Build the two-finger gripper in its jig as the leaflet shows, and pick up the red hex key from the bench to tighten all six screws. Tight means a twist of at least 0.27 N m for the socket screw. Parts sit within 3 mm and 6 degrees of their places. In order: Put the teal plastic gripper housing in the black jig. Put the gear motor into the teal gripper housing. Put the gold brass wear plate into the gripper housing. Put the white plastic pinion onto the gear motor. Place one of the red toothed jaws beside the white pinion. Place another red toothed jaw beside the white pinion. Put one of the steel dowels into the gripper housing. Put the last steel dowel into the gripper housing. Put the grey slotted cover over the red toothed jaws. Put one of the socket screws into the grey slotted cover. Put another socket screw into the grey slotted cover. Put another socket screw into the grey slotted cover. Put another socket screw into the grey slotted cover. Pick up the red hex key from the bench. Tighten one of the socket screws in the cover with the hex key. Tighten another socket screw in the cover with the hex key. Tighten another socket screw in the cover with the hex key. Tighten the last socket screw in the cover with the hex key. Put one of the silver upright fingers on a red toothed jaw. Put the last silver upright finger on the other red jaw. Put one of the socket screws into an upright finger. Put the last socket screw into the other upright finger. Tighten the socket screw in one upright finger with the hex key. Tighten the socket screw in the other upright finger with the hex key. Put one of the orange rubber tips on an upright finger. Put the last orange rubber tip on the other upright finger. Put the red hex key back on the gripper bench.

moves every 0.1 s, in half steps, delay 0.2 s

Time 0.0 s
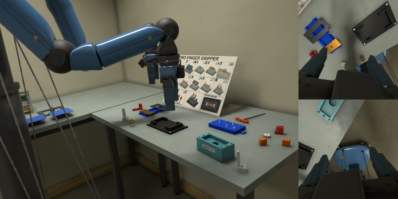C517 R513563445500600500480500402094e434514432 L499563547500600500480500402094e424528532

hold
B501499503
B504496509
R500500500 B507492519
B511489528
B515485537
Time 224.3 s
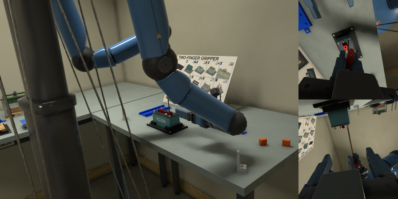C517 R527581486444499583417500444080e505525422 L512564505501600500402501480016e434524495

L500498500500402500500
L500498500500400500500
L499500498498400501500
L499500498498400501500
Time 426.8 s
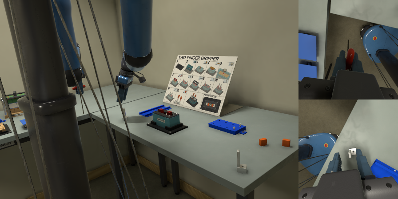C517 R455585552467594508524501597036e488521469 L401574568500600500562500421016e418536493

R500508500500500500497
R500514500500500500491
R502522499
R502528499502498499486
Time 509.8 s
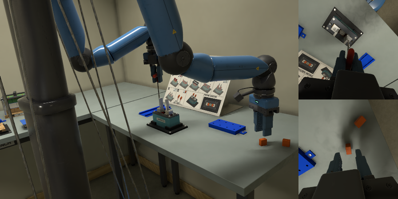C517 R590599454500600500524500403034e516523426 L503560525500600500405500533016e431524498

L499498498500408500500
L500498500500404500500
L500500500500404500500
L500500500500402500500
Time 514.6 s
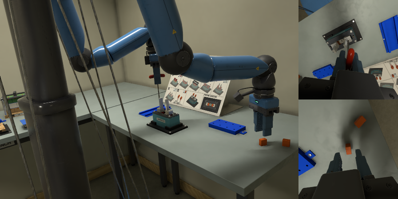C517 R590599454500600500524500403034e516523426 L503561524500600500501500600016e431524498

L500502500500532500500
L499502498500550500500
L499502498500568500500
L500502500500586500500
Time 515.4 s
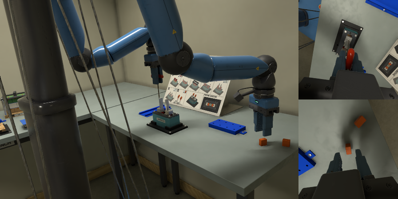C517 R590599454500600500524500403034e516523426 L503561524500600500575500566016e431524498

L500500500500604500500
L500500500500604500500
L500500500500602500500
L500500500500602500500
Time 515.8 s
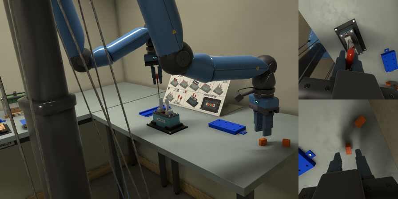C517 R590599454500600500524500403034e516523426 L503561524500600500600500492016e430524498

L500500500500604500500
L500500500500604500500
L500500500500602500500
L500500500500602500500
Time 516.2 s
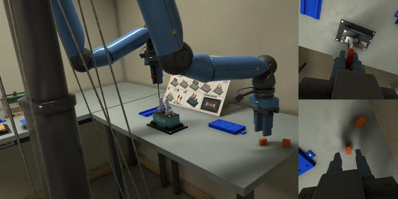C517 R590599454500600500524500403034e516523426 L503561525500600500564500424016e431524498

L499500498502604499500
L499500498502604499500
L500500500500602500500
L500500500500602500500
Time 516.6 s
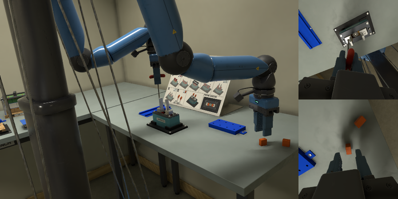C517 R590599454500600500524500403034e516523426 L503561525501600500481500402016e430524498

L500500500500602500500
L500500500500604500500
L500500500500604500500
L499500498500602500500
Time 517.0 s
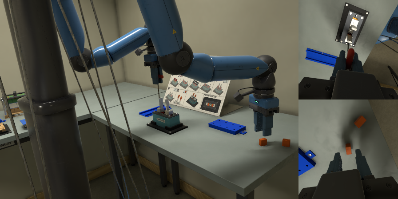C517 R590599454500600500524500403034e516523426 L503561525500600500423500436016e430524498

L499500498500600500500
L499500498500592500500
L500500500500578500500
L500500500500558500500
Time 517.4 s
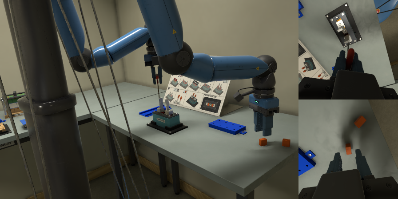C517 R590599454500600500524500403034e516523426 L503561524500600500401500517016e430524498

L500500500500538500500
L499496498500520500500
L499494498
L500492500
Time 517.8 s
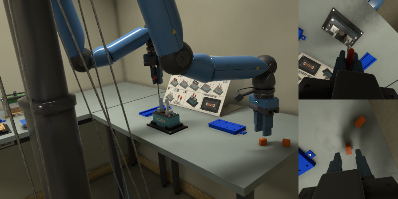C517 R590599454500600500524500403034e516523426 L503561524500600500412500547016e431524498

L500490500500498500500
L500494500500486500500
L500498500500470500500
L500498500500452500500
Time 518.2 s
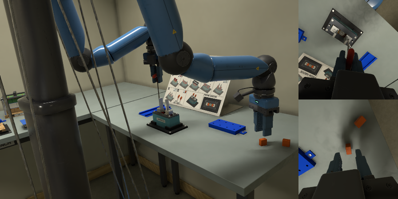C517 R590599454500600500524500403034e516523426 L503560524500600500411500545016e431524498

L500498500500436500500
L500500500500420500500
L500500500500408500500
L500500500500404500500
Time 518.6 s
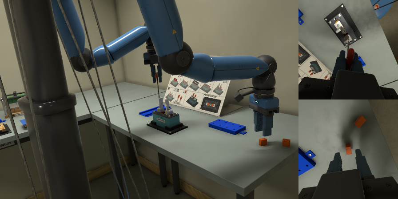C517 R590599454500600500524500403034e516523426 L503560524500600500400500505016e431524498

L500500500500404500500
L500500500500402500500
L500498500500402500500
L500498500499404498500
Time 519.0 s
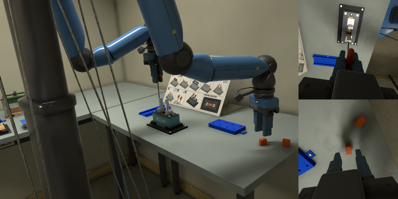C517 R590599454500600500524500403034e516523426 L503560525500600500423500437016e431524498

L500500500499402498500
L497500500498402501500
L497500500498402501500
L500500500500402500500
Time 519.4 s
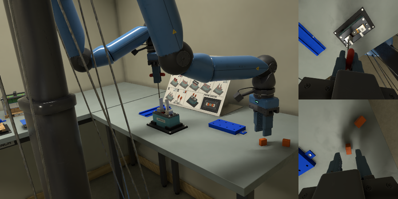C517 R590599454500600500524500403034e516523426 L503560525500600500496500400016e431524498

L500500500500404500500
L500498500500404500500
L500498500500402500500
L500498500500402500500
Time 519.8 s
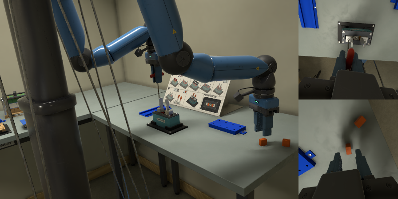C517 R590599454500600500524500403034e516523426 L503560525500600500558500418016e431524498

L500500500500402500500
L500500500499402498500
L500500500499402498500
L499500498498402501500
